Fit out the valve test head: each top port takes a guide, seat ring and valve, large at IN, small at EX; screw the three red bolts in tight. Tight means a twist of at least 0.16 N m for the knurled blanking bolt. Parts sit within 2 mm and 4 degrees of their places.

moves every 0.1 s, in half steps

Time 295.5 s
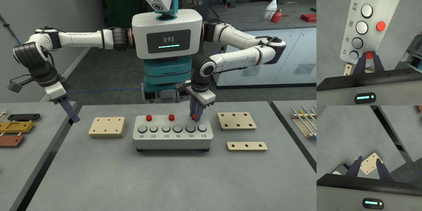C545 R402613351500600500436500577055e371560419 L529636361500600500455500589031e598575389

hold
hold
L500502500500482500500
L500502500500442500500
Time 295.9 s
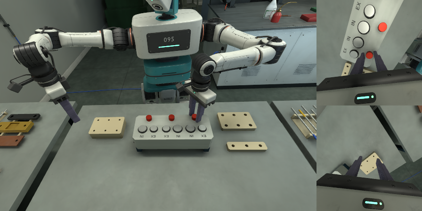C545 R402613352500600500436500577055e371560419 L529636361500600500445500584035e598574389

L501502501500408500500e501490501
L501500501500394500500
L500498500500392500500
L500500500500392500500
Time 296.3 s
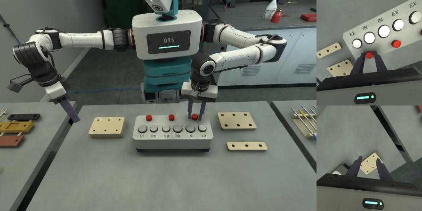C545 R402613352500600500436500577055e372560419 L529636361500600499402500520035e598573389

L500500500500392500500
L500500500501394501500
L500500500501394501500
L500500500500392500500
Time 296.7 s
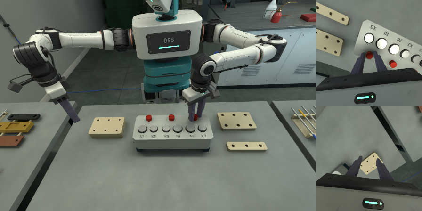C545 R402613352500600500436500577055e372560419 L529636361500600500418500442035e598573389

L500500500500392500500
L500500500500392500500
L500500500500392500500e500492500
L499500501500394500500
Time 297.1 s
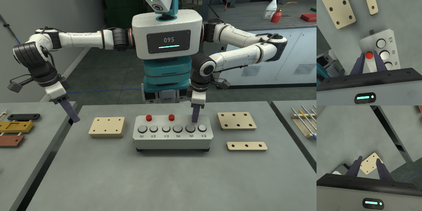C545 R402613352500600500436500577055e371560419 L529636361500600500486500401035e598572389

L499500501500394500500
L500502500500392500500
L501500499500392500500
L500500500500392500500e501492501
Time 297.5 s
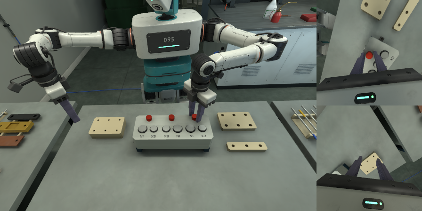C545 R402613352500600500436500577055e371560419 L529636361500600500562500422035e598571389

L500500500500392500500
L500500500500394500500
L500500500500394500500
L500500500500392500500
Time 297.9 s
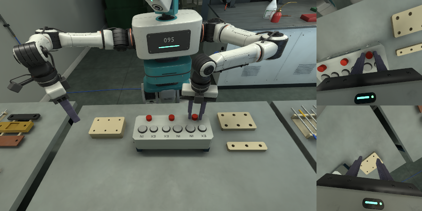C545 R402613352500600500436500577055e371560419 L529636361500600500600500492035e598570389

L500500500499392499500e503484503
L500500500499394499500
L500498500500394500500
L500500500500392500500
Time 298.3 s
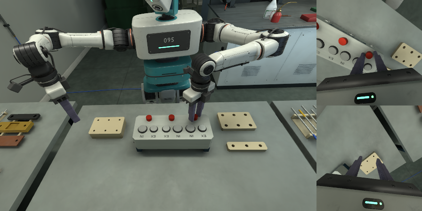C545 R402613352500600500436500577055e371560419 L529636361500600500575500567035e598567390

L500500500500392500500
L500500500500392500500
L500500500500410500500
L500500500500452500500
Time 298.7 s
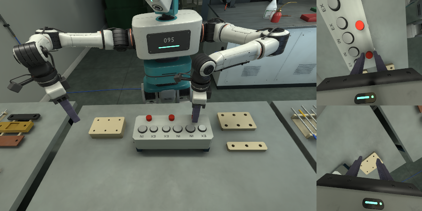C545 R402613352500600500436500577055e371560419 L529636361500600500513500599035e598566390

L500500500500486500500
hold
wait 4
L500502500
hold
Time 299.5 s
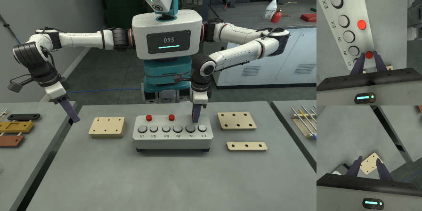C545 R402613352500600500436500577055e371560419 L529636361500600500511500599035e598566390

hold
hold
L500500500500500500465
hold
hold
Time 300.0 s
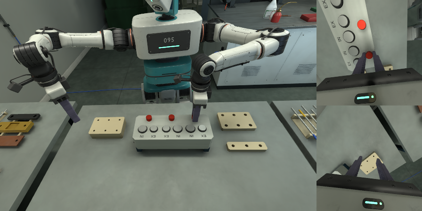C545 R402613352500600500436500577055e371560419 L529636361500600500511500599025e598567390

hold
L500500500500516500500
L500500500500556500500
L500500500500590500500
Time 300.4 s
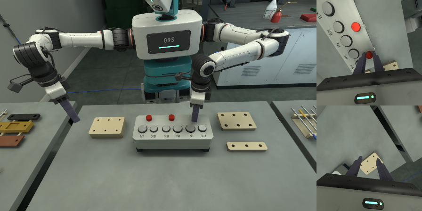C545 R402613352500600500436500577055e371560419 L529636361500600500539500592025e598567390

L500500500500602500500
L501500501500602500500
L501500501500602500500
L501500501500604500500e500500500
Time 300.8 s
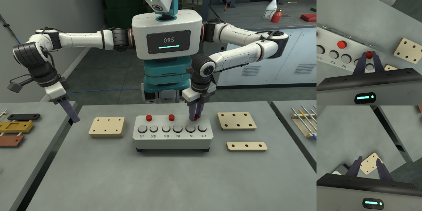C545 R402613351500600500436500577055e371560419 L528636361500600500592500539025e598569390

L501500501500604500500
L501500501500604500500
L501500501500604500500
L501500501500602500500
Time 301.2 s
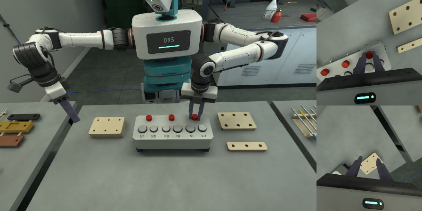C545 R402613352500600500436500577055e371560419 L528636361500600500592500462025e598570389

L501500501500602500500
L501498501500604500500
L503498500500604500500
L503498500500604500500
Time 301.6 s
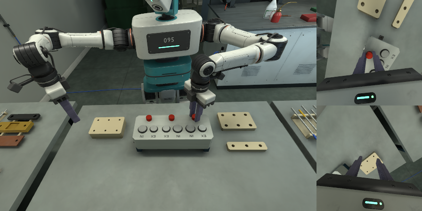C545 R402613352500600500436500577055e371560419 L528636361500600500539500408025e598571389

L503498500500602500500e500500500
L503498500500602500500
L503498500500604500500
L503498500500604500500
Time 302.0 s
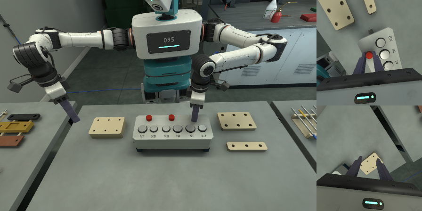C545 R402613351500600500436500577055e371560419 L528636361500600500462500407025e598572389

L503498500500602500500
L503498500500602500500
L503498500499604499500
L503498500499604499500e500498500
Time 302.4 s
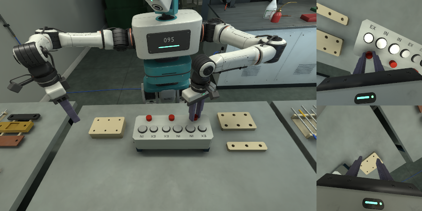C545 R402613351500600500436500577055e371560419 L528636361500600500408500461025e598573389

L501498499500604500500
L501498499500604500500
L501498499500604500500
L501498501500606500500
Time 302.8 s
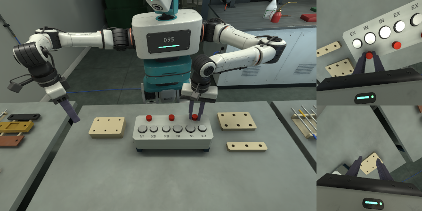C545 R402613352500600500436500577055e371560419 L528636361500600500407499536026e598574389

L501500501499608499500
L501500501499592499500
L500500500500550500500
hold
